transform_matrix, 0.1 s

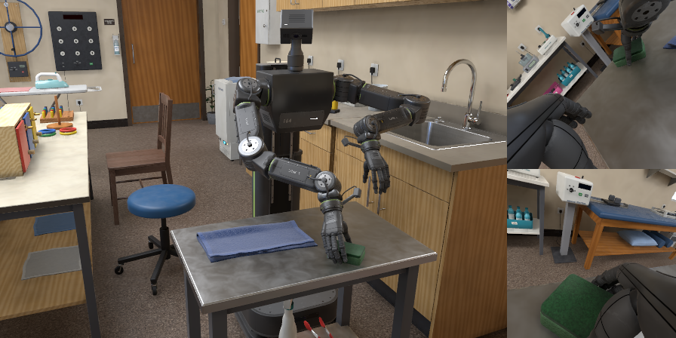R 709 -144 820, 29 30 -91, 73 -69 0, 81, tips 12 -11 103, 18 89 104, 3 90 105, -11 90 102, -23 87 86. L 510 70 919, 0 0 -100, -98 18 0, 81, tips 12 11 103, 18 -88 105, 3 -89 106, -11 -90 102, -23 -88 86. Camera 1620 -768 1420, -89 33 -32, 35 94 0
right matrix: 0.624 0.726 0.289 0.709 0.661 -0.688 0.299 -0.144 0.416 0.004 -0.909 0.820; gripper: 0.081; thumb: 0.012 -0.011 0.103; index: 0.018 0.089 0.104; middle: 0.003 0.090 0.105; ring: -0.011 0.090 0.102; little: -0.023 0.087 0.086
left matrix: -0.177 -0.984 0.001 0.510 -0.984 0.177 -0.001 0.070 0.000 -0.001 -1.000 0.919; gripper: 0.081; thumb: 0.012 0.011 0.103; index: 0.018 -0.088 0.105; middle: 0.003 -0.089 0.106; ring: -0.011 -0.090 0.102; little: -0.023 -0.088 0.086

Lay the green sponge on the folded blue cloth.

right gripper: 0.070; thumb: 0.012 0.002 0.105; index: 0.018 0.079 0.105; middle: 0.003 0.083 0.105; ring: -0.011 0.083 0.102; little: -0.023 0.081 0.089
left thumb: 0.012 0.011 0.104; ring: -0.010 -0.090 0.102
